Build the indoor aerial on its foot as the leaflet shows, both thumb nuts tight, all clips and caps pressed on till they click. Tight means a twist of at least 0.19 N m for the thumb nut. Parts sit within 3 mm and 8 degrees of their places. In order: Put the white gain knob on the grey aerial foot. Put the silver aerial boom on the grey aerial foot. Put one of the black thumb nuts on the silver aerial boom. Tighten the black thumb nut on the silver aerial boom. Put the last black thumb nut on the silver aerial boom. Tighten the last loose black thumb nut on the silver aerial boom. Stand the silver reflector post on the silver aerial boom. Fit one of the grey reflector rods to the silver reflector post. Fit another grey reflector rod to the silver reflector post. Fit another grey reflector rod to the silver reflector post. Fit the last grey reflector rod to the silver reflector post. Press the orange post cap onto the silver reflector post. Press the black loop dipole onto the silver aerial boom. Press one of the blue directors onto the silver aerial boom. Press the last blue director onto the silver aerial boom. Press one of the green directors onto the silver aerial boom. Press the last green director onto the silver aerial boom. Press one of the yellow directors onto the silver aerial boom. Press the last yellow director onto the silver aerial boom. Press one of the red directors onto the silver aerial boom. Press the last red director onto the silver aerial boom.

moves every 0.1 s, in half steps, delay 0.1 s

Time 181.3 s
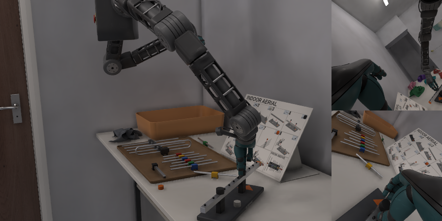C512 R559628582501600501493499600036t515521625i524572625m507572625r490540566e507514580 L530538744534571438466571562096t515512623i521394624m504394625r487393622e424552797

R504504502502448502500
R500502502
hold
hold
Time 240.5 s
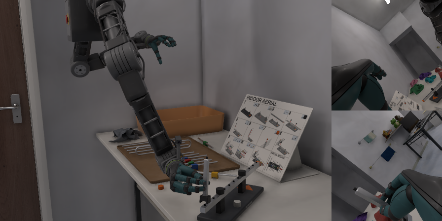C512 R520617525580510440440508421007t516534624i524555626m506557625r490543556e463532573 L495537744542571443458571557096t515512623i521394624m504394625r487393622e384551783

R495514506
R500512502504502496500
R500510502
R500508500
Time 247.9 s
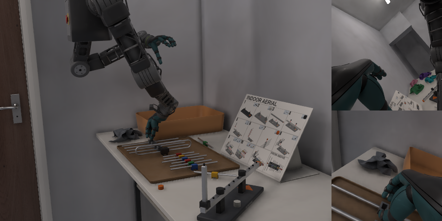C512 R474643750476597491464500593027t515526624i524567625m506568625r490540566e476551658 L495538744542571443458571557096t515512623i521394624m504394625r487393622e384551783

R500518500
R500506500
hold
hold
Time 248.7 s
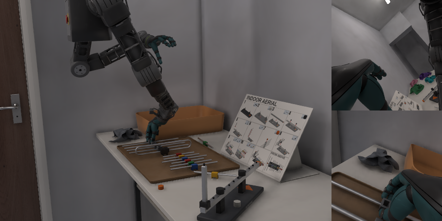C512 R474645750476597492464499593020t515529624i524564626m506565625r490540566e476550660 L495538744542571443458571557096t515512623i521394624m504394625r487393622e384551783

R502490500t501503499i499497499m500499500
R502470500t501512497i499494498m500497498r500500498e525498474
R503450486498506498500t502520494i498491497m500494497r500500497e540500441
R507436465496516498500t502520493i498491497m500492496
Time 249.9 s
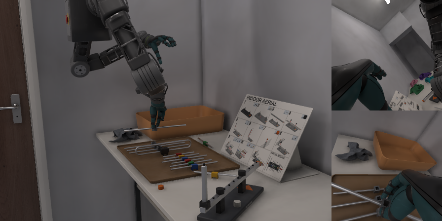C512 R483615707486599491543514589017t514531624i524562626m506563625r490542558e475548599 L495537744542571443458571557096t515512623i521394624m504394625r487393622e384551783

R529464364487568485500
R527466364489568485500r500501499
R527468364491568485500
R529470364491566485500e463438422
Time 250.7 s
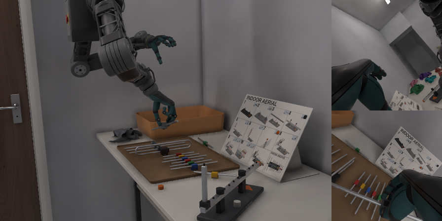C512 R494602654497599490598505518017t514531624i524562626m506563625r490543556e458523565 L495538744542571443458571557096t515512623i521394624m504394625r487393622e384551783

R529478360495568485500
R529480360497568486500
R529482358497568486500
R529482358497570486500
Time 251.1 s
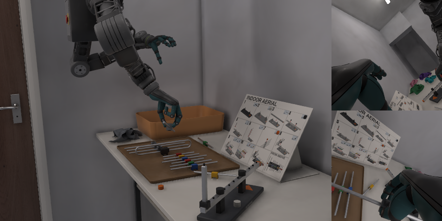C512 R500597625503599490595494470017t514531624i524562626m506563625r490543556e462504557 L495538744542571443458571557096t515512623i521394624m504394625r487393622e384551783

R528482356497570486500
R528484356499570486500
R530484354501570484500
R530486354501572484500e539410512 Le498500500
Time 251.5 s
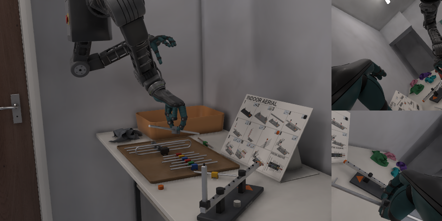C512 R507592592509599488564485424017t514531624i524562626m506563625r490543556e473483557 L495538744542571443458571557096t515512623i521394624m504394625r487393622e384551783

R530486354503572484500
R530488356505572484500
R528488356505572484500
R527490358508574483500
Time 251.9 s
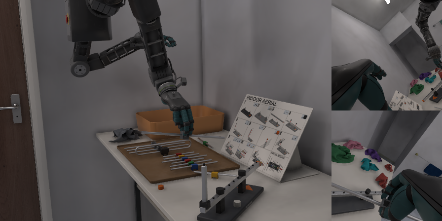C512 R513590566514598488523485404017t514531624i524562626m506563625r490543556e477468559 L495537744542571443458571557096t515512623i521394624m504394625r487393622e384551783

R527494360508574483500e486484497
R529498366510574483500e483502492
R526504376512572483500e485518491
R521512400509556485500
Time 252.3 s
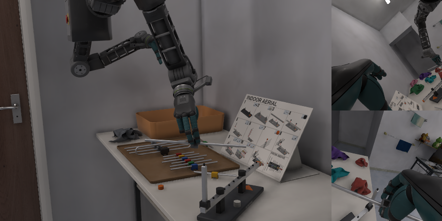C512 R519589538519597486468493405017t514531624i524562626m506563625r490543556e474467558 L495538744542571443458571557096t515512623i521394624m504394625r487393622e384551783

R513522427507538489500
R506520460503520494500
hold
hold
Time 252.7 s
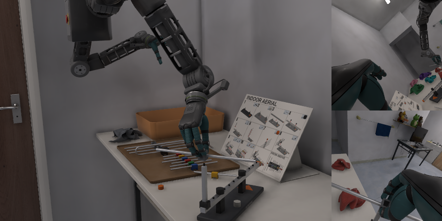C512 R521593524523596486446500416017t514531624i524562626m506563625r490543556e473473557 L495538744542571443458571557096t515512623i521394624m504394625r487393622e384551783

hold
R500512498500504502500
R502524498500506502500
R502526502500506502500
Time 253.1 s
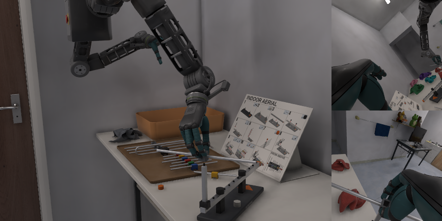C512 R521595524521597485444500417017t514531624i524562626m506563625r490543556e473477557 L495538744542571443458571557096t515512623i521394624m504394625r487393622e384551783

R502516502
R500514498
R500516498
hold
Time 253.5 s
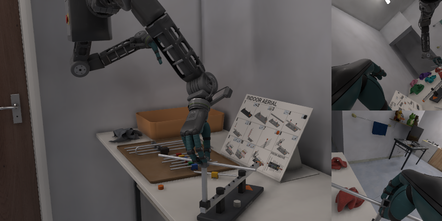C512 R522598524521597485443499418017t514531624i524562626m506563625r490543556e472481557 L495537744542571443458571557096t515512623i521394624m504394625r487393622e384551783

R500504500
R500500500
hold
R500502500
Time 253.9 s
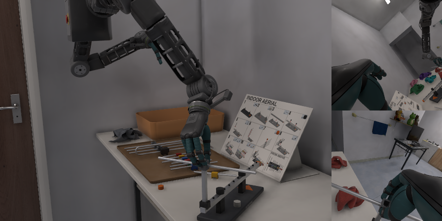C512 R522599524521597485443499418017t514531624i524562626m506563625r490543556e472482556 L495538744542571443458571557096t515512623i521394624m504394625r487393622e384551783

R500522500
R500542500
R498556500
R500560500
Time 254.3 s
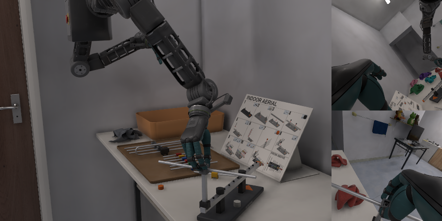C512 R522607524520597485443499418017t514531624i524562626m506563625r490543556e471490557 L495538744542571443458571557096t515512623i521394624m504394625r487393622e384551783

R500564500
R498564500
R498558500
R500548498
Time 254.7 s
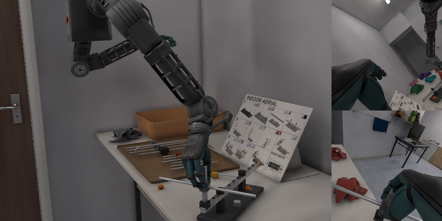C512 R522620524520597485443499418017t514531624i524562626m506563625r490543556e469504559 L495537744542571443458571557096t515512623i521394624m504394625r487393622e384551783

R500530498
hold
R498502500
hold
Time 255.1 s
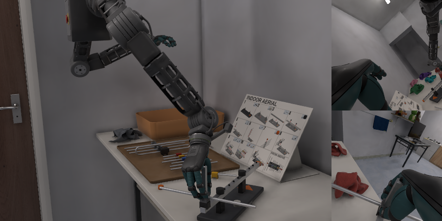C512 R522623524520597485443499418017t514531624i524562626m506563625r490543556e469508561 L495538744542571443458571557096t515512623i521394624m504394625r487393622e384551783

Rt502514496i498492498m500494498
R498500500t501505499i499497499m500498499
R498494500t500499500i500501500m500501500
R488480503t500497500i501503500m500503500
R479466508500498500500t500496500i500505500m500505500
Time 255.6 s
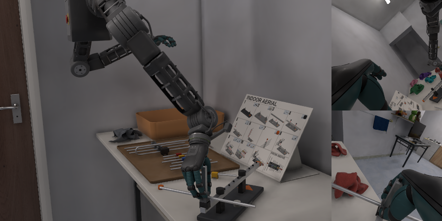C512 R520621525521597484443499418023t514527624i524564626m506565625r490543556e469506560 L495537745542571443458571557096t515512623i521394624m504394625r487393622e384551783

R477472512498494500500t500496500i500506500m500505500r500498504
R480486516498492502500t501498500m500503500r500499505
R482494518498490504500r500499505
R484494517498488504500r500499505
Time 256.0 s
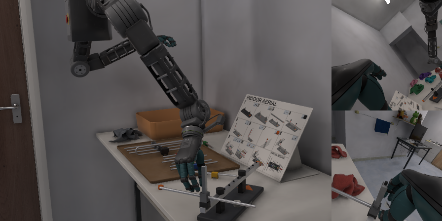C512 R516617528520597484448497414030t515525624i524569626m506569625r490541561e469498558 L495537744542571443458571557096t515512623i521394624m504394625r487393622e384551783

R485492515498488502500r500499505
R482494516498490502500
R482494518500490502500
R484496519500488502500e488492495
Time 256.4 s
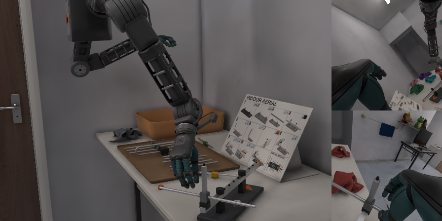C512 R513616531521597484454495411030t515525624i524569626m506569625r490541566e469494557 L495538744542571443458571557096t515512623i521394624m504394625r487393622e384551783

R486494519498488504500e480500494
R479496526496484504500e471500491
R481494534496478504500e471498491
R478494540495474506500e476500494
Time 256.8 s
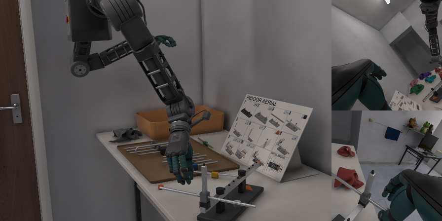C512 R509615536520597484465492407030t515525624i524569626m506569625r490541566e464494555 L495538744542571443458571557096t515512623i521394624m504394625r487393622e384551783

R480492542493472505500e484498497
R480494544496474504500e488498497
R473494552493470505500e490496497
R462496581491452509500e486502497
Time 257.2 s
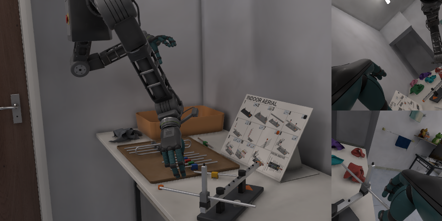C512 R504613546519597484485486402030t515525624i524569626m506569625r490541566e462493555 L495538744542571443458571557096t515512623i521394624m504394625r487393622e384551783

R455494614489434513500e472516497
R451496632487428513500e458536500
R455496636487426513500
R459498639487426513500
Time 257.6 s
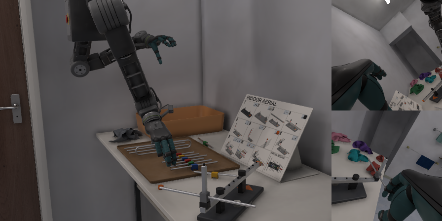C512 R495612571518597483536478409030t515525624i524569626m506569625r490541566e454499554 L495537744542571443458571557096t515512623i521394624m504394625r487393622e384551783

R461500639487428513500
R463504639489428513500
R465504641489426515500
R467506641489426515500
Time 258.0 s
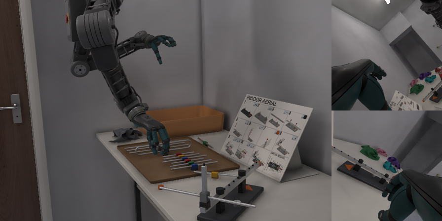C512 R486612604517597482582477448030t515525624i524569626m506569625r490541566e445510558 L495538744542571443458571557096t515512623i521394624m504394625r487393622e384551783

R469508642489426515500
R469508640491426515500
R471508640491428515500
R473510642491428515500
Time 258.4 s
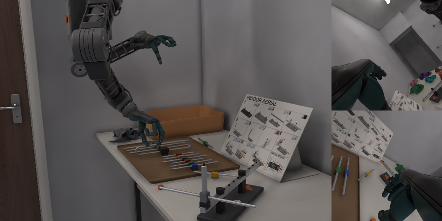C512 R481613630515597482598483491030t515525624i524569626m506569625r490541566e440521563 L495538744542571443458571557096t515512623i521394624m504394625r487393622e384551783

R474512644491426515500
R477514642491426515500
R479516641493426515500e524562548
R481518643492426517500e537564556
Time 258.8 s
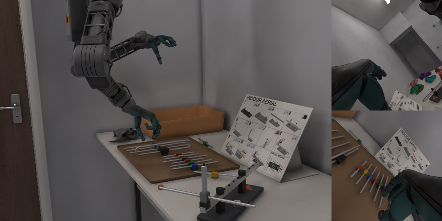C512 R476616663514597482587496548030t515525624i524569626m506569625r490541566e440534573 L495538744542571443458571557096t515512623i521394624m504394625r487393622e384551783

R483518641492426517500e544566564
R485518643492426517500e553564577
R487522643492424517500e568562589
R490524644492424517500e581554602
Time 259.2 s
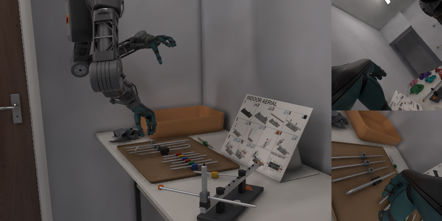C512 R473620689513598482556508582030t515525624i524569626m506569625r490541566e451548589 L495537744542571443458571557096t515512623i521394624m504394625r487393622e384551783

R495528642492424519500e592546615
R499530641492424519500e598530628
R505536637494424520500e602516638
R516542630494424520500
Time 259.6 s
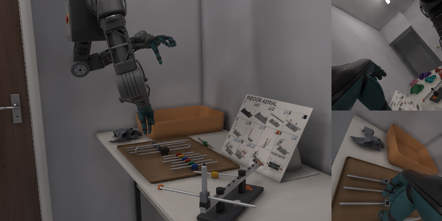C512 R472626718511598481504518598030t515525624i524569626m506569625r490541566e470555615 L495538744542571443458571557096t515512623i521394624m504394625r487393622e384551783

R525548617494430518500
R536546590497452512500e562474626
R537542560499474508500
R526528527
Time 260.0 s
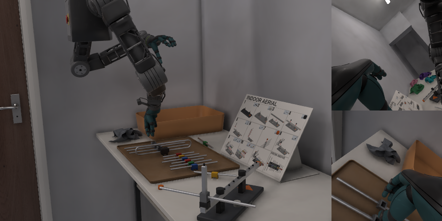C512 R479636739509598481465521592030t515525624i524569626m506569625r490541566e483552641 L495537744542571443458571557096t515512623i521394624m504394625r487393622e384551783

hold
hold
R502500498
hold
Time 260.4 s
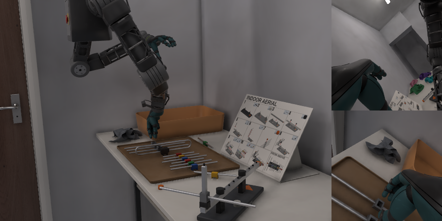C512 R479636739508598482465520592030t515525624i524569626m506569625r490541566e483551643 L495538744542571443458571557096t515512623i521394624m504394625r487393622e384551783

hold
Re488506499
R500500502e468518497
Re450524497
Re444524499
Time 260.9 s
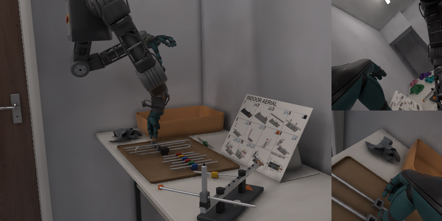C512 R479636739508598482465520592030t515525624i524569626m506569625r490541566e478554642 L495538744542571443458571557096t515512623i521394624m504394625r487393622e384551783

Re443522503
Re441520505
R502500500e441518509
Re447512511
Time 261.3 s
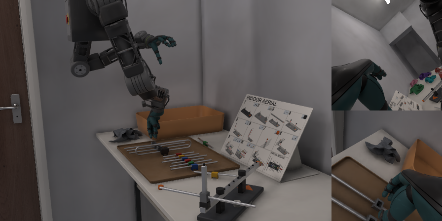C512 R479636739508598482465520592030t515525624i524569626m506569625r490541566e465558643 L495538744542571443458571557096t515512623i521394624m504394625r487393622e384551783

hold
R500500500
hold
hold
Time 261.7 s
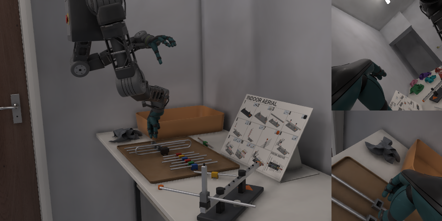C512 R479636739508598482465520592030t515525624i524569626m506569625r490541566e462559644 L495537744542571443458571557096t515512623i521394624m504394625r487393622e384551783

hold
R494514501498500500500t500499500m500501501
R490530501
R490542503
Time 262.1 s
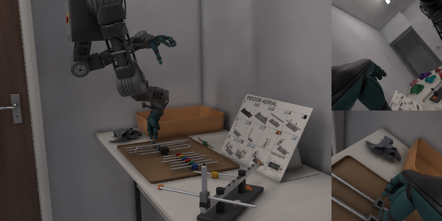C512 R478639739508598481465521592031t515524624i524569626m506570626r490541566e461559645 L495538744542571443458571557096t515512623i521394624m504394625r487393622e384551783

R494544501
R500530500
hold
hold
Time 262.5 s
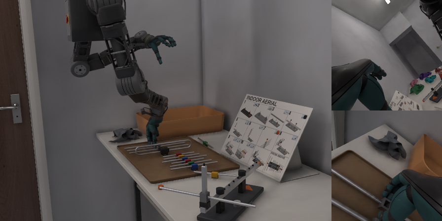C512 R478646739508598481465521592031t515524624i524569626m506570626r490541566e461559648 L495537744542571443458571557096t515512623i521394624m504394625r487393622e384551783

hold
Rt500505500i500494500m500494500
hold
Rt500505500i500493499m500494499
Rt500505500i499493499m500494499
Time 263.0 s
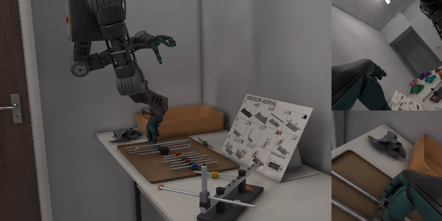C512 R478645739508598481465521592022t515528625i524564626m506565626r490541566e461559648 L495538744542571443458571557096t515512623i521394624m504394625r487393622e384551783

R500496500t500500499i499499500m500494500
R500480500t501505498i499498499m500498499
R500460496t501514496i499495498m500496497r500500498e508502479
R504440478500510498500t502521494i499491497m500493496r500500497
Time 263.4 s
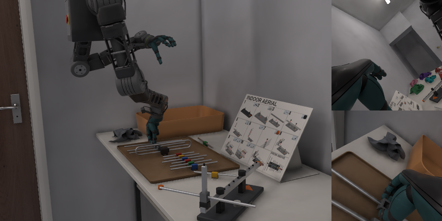C512 R478641739508598481465520592019t515529624i523562625m506563625r490541565e462559646 L495537744542571443458571557096t515512623i521394624m504394625r487393622e384551783

R510428453503524494500i499490497m500491496r500500497
R514428419507544493500r500500497
R520430395511562489500r500500497
R523438382511570489500
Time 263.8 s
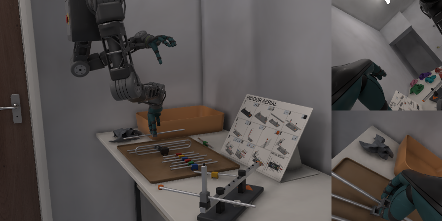C512 R481626724508598484495517598017t515530624i524562625m507563625r490541561e454560623 L495537744542571443458571557096t515512623i521394624m504394625r487393622e384551783

R524444376511572489500r500501497
R526450374511572489500e394466394
R526454370511570489500e388456409
R526458368511570489500r500501498
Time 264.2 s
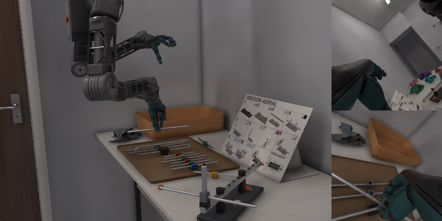C512 R487614695508599489551505586017t515530624i524562625m507563625r490542558e433554601 L495538744542571443458571557096t515512623i521394624m504394625r487393622e384551783

R528462368511570491500
R528464368511570493500
R528466368511568493500
R527470366511568493500
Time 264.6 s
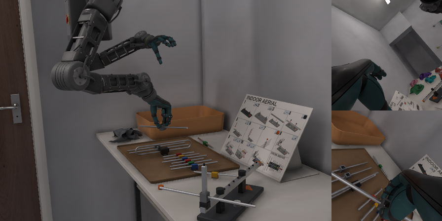C512 R493607667509599494586496552017t515530624i524562625m507563625r490543557e411541590 L495537744542571443458571557096t515512623i521394624m504394625r487393622e384551783

R527472364511570495500
R529472364511570495500
R529474364510570497500
R527476362510570497500
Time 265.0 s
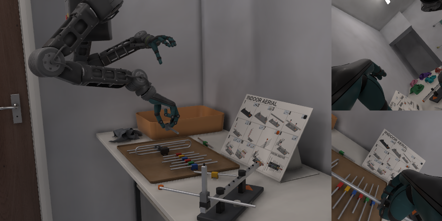C512 R498601640509600499600491504017t515530624i524562625m507563625r490543557e394531594 L495538744542571443458571557096t515512623i521394624m504394625r487393622e384551783

R527478362510570499500e468484523
R527478362510570499500e489492505
R529478360510568499500e500504504
R527480362512570501500e510512499
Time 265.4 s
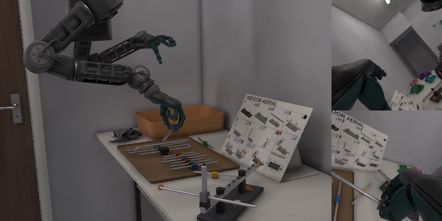C512 R503596615510599503592492461017t515530624i524562625m507563625r490543557e390529597 L495538744542571443458571557096t515512623i521394624m504394625r487393622e384551783

R527482362512570503500e524522496
R529482360512570503500e534536503
R527484360512572503500e545548508
R527486360512572505500e562554506
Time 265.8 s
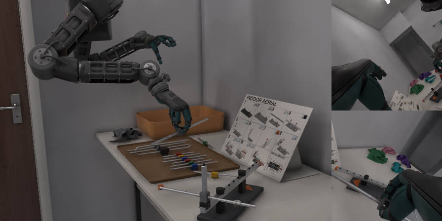C512 R510592583511599508556501417017t515530624i524562625m507563625r490543557e397535596 L495538744542571443458571557096t515512623i521394624m504394625r487393622e384551783

R527486360511572507500e579556497
R527488360513574507500e593552489
R527490362513574507500e606544480
R527494364513574509500e617534473
